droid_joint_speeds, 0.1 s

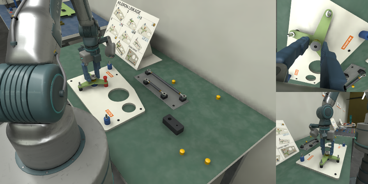R joints -51 51 101 0 27 137, 382 427 54, 0 0 -100, 100 7 0, 38. Torso joints 355. Base. Camera -3 -411 684, 47 61 -64, 79 -62 -1

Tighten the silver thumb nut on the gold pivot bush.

[-0.06, 0.03, -0.08, -0.01, 0.06, -2.08, 0.58, 0.000, 0.000, 0.000, 0.00]
